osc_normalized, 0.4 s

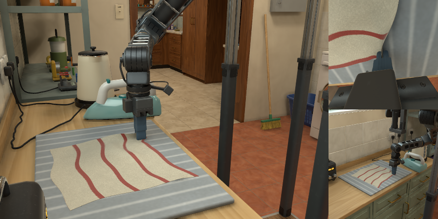R 555 6 25, -1 2 -100, 4 -100 -2, 2. Camera 794 808 370, -35 -89 -30, -93 37 0

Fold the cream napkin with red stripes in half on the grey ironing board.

[0.000, 0.003, 0.057, 0.000, 0.000, 0.000, 0.90]
